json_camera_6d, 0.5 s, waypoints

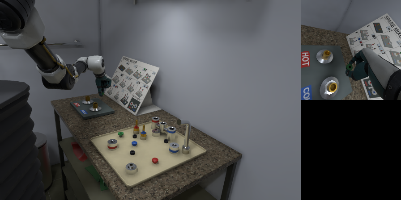R -285 -42 1228, -5 93 36, 12 -35 93, 10, tips 15 29 124, 15 64 126, 7 45 63, -10 42 56, -22 42 51. Base. Camera 512, 5 -93 -36
{"arm": {"position": [-0.285, -0.042, 1.228], "rotation": [-0.991, -0.093, 0.096, 0.123, -0.354, 0.927], "gripper": 0.010, "thumb": [0.015, 0.029, 0.124], "index": [0.015, 0.064, 0.126], "middle": [0.007, 0.045, 0.063], "ring": [-0.010, 0.042, 0.056], "little": [-0.022, 0.042, 0.051]}, "base": [0.000, 0.000, 0.000]}

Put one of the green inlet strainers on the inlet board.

{"arm": {"position": [-0.285, -0.043, 1.228], "rotation": [-0.991, -0.093, 0.096, 0.123, -0.354, 0.927], "gripper": 0.000, "thumb": [0.016, 0.038, 0.122], "index": [0.016, 0.054, 0.123], "middle": [0.006, 0.045, 0.063], "ring": [-0.011, 0.042, 0.056], "little": [-0.021, 0.041, 0.051]}, "base": [0.000, 0.000, 0.075]}
